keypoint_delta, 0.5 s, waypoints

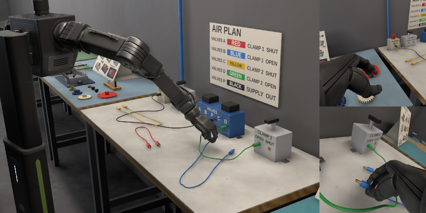R 174 639 1479, 21 95 23, 73 0 -69, 7, tips 12 29 104, 20 49 106, 5 47 105, -8 34 50, -18 33 45. L -523 536 2200, 43 81 -40, -83 17 -53, 24, tips 13 -21 104, 20 -58 105, 6 -58 105, -8 -34 55, -18 -33 50. Base. Camera 688, -1 32 95, 100 5 0

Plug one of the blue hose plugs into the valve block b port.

R446482569538473539522479544t501514495i500493497m500494497r500501498l500501499 L500500500496501498504499503t500500500m500499500r500500499l500500500 B500500500
